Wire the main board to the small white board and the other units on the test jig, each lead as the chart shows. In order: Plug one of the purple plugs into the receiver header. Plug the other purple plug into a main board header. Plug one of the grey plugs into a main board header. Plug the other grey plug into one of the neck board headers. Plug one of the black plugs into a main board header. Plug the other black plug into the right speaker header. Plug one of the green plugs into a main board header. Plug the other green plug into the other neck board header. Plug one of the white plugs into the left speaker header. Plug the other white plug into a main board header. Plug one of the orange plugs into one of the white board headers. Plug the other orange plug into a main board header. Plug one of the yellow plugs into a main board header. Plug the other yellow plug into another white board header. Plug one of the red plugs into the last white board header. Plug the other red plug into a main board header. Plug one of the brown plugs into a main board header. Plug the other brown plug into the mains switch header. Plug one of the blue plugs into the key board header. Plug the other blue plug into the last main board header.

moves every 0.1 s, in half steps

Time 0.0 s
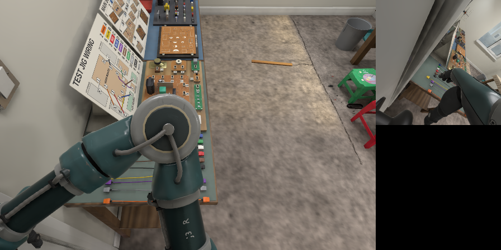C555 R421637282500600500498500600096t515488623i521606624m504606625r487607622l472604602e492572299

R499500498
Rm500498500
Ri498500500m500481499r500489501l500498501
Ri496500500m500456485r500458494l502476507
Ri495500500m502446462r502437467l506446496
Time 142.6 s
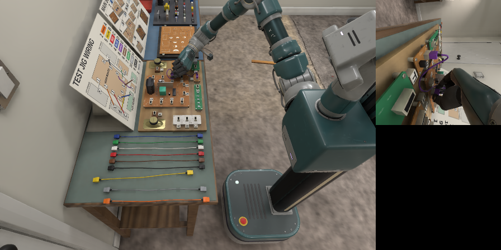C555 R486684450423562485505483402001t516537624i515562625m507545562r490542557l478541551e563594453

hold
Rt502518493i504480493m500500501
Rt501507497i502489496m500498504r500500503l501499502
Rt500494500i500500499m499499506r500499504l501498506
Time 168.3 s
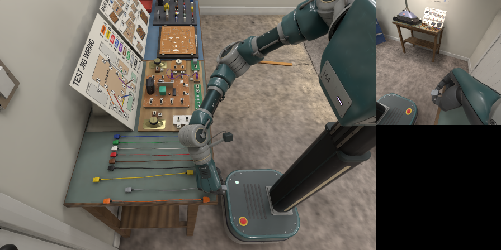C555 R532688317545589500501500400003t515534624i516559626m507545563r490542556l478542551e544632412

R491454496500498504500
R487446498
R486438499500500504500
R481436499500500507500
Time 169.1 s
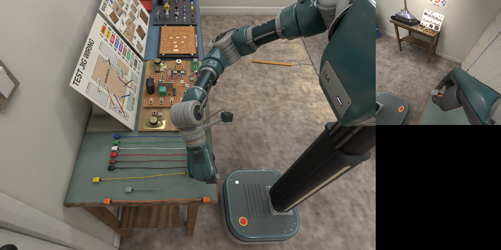C555 R522663317536593500501500400003t515534624i516559626m507545563r490542556l478542551e535622415

R476440498501498509500
R476440498501498509500
R476438498500500507500
R475438496500500507500
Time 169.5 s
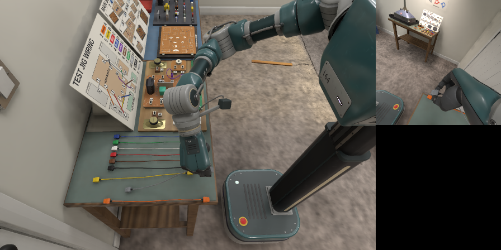C555 R516649317530595500502500400003t515534624i516559626m507545563r490542556l478542551e531616415

R474438499501500509500
R474438499501500509500
R472440500500500507500
R471440498500500507500
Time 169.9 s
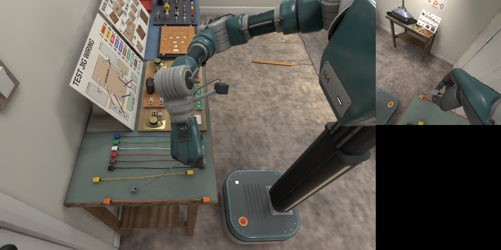C555 R509636317524597500502500400003t515534624i516559626m507545563r490542556l478542551e526609414

R471440498501500509500
R473438497501500509500
R474438499500500507500
R476440502500500507500
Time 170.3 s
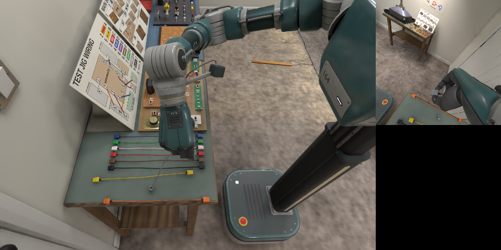C555 R503623317518598500502499400003t515534624i516559626m507545563r490542556l478542551e521601413

R478444510501500509500
R483450519502500511500
R490454527502500511500
R496458533500500512500
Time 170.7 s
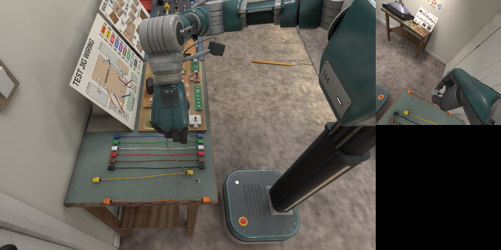C555 R499612322510599500502500400003t515534624i516559626m507545563r490542556l478542551e520595415

R499460538499500510500
R502466540501500509500
R507474540501500509500
R507480535501500509500
